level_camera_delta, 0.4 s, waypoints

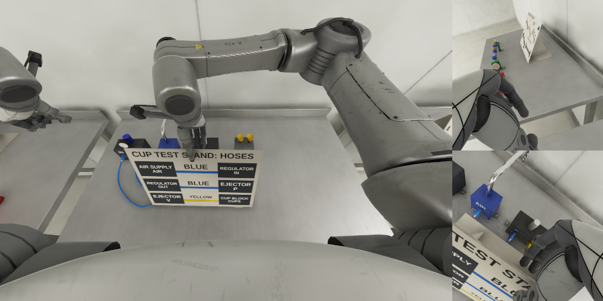R -103 389 261, 0 92 -39, 0 39 92, 34, tips 14 24 134, 25 75 135, 7 75 135, -12 75 131. L -524 336 338, -4 94 35, 99 0 12, 15, tips 16 -29 122, 18 -72 124, 7 -47 80, -11 -43 71. Base. Camera 1507, 0 82 57, 100 0 0

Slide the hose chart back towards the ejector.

R500498501500500500509t500496500i500505500m500505500r500506501 L500500500500500500501t500500500i500500500m500500500r500500500 B500500500
